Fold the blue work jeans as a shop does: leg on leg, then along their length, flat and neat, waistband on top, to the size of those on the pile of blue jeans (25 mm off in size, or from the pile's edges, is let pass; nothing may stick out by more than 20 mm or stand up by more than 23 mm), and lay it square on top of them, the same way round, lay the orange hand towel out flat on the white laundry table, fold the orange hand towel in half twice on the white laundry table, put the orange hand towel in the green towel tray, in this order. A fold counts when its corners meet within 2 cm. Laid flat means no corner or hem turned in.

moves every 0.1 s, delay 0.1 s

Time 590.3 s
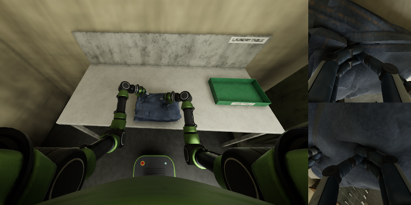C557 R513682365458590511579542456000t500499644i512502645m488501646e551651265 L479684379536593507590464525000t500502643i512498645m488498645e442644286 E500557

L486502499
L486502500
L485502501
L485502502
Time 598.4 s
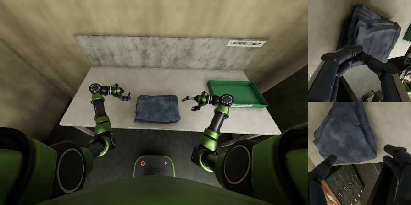C557 R562662351452585521578553465089t500447646i512553647m488553647e561651261 L447667369560579511578439514000t500502643i512498645m488498645e428646281 E500557

R500471499e500471501 L500472499e500471501
R500471499e500471501 L500472499e500471501
R500471499e500471501 L500471499e500471501
R500474499e500472500 L500473499e500472500
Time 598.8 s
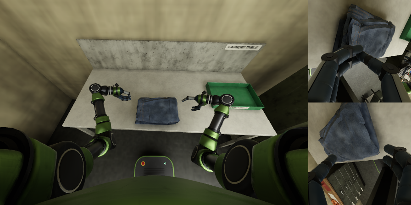C557 R562662351452585521578553465089t500447646i512553647m488553647e561651261 L447667369560579511578439514000t500502643i512498645m488498645e428646281 E500557

R500480499e499474499 L500479499e500474500
hold
hold
hold
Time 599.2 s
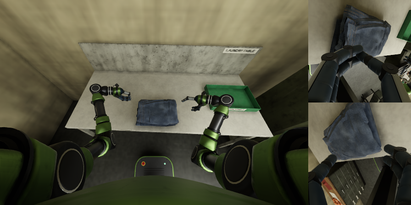C557 R562664351452585521578553465089t500447646i512553647m488553647e561651261 L447669370560579511578439514000t500502643i512498645m488498645e428646281 E500557

R500498499
hold
hold
hold
B500501502
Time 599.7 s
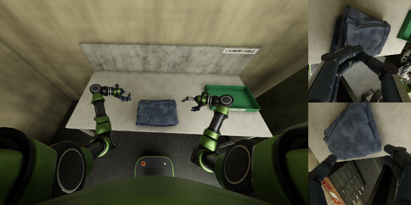C557 R562664351452585521578553465089t500447646i512553647m488553647e561651261 L447669369560579511578439514000t500502643i512498645m488498645e428646280 E500557

B499505507
R499499499 B497510514
B495516521
B494521528
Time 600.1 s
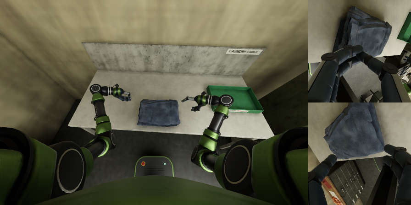C557 R562664351451585521577553465089t500447646i512553647m488553647e560651260 L447669369560579511578439514000t500502643i512498645m488498645e428646281 E500557

B493526535
B492530542
B490534549
B488538554
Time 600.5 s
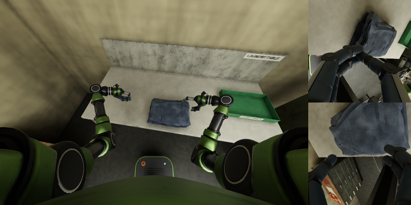C557 R562664351452585521578553465089t500447646i512553647m488553647e563651260 L447669369560579511578439514000t500502643i512498645m488498645e431646282 E500557

B487542560
B486546565
B484549570
B483552573
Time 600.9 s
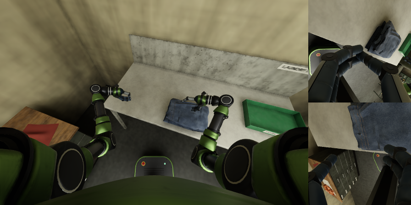C557 R562664351452585521578553465089t500447646i512553647m488553647e564651259 L447669369560579511578439514000t500502643i512498645m488498645e431646282 E500557

B482554577
B482556580
B481558583
B480559585
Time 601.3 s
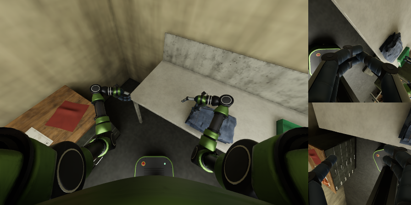C557 R562664351452585521578553465089t500447646i512553647m488553647e565651259 L447669369560579511578439514000t500502643i512498645m488498645e433646282 E500557

B480560586
B480561586
B480561586
B479560586
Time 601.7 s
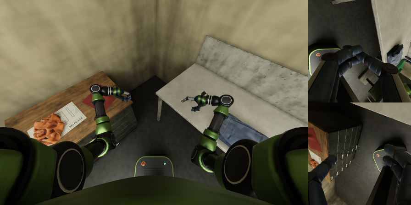C557 R562664350452585521578553465089t500447646i512553647m488553647e565651258 L447669369560579511578439514000t500502643i512498645m488498645e433646282 E500557

B480559585
B481558583
B482556580
B482554577
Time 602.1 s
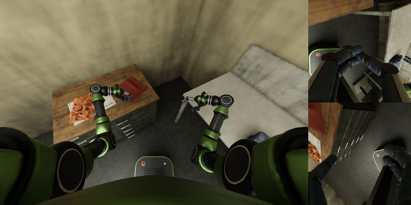C557 R562664351452585521578553465089t500447646i512553647m488553647e565651259 L447669369560579511578439514000t500502643i512498645m488498645e433646283 E500557

B483552574
B484549570
B486546565
B487543560
